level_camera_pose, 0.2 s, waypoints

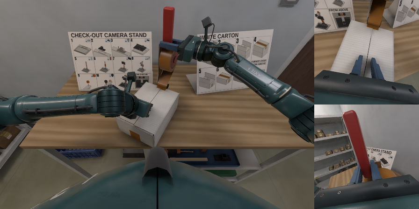R 30 212 507, -89 0 46, 46 -2 89, 22. L -47 388 341, 30 74 60, 89 0 -45, 24. Base. Head 0 48. Camera 1358, 0 74 67, 100 0 0
R507553377411500546546498589022 L488597335530574560589500455024 B500500500 E500500

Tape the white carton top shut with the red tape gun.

R505553372411500546546494589000 L488598335530575559589500455024
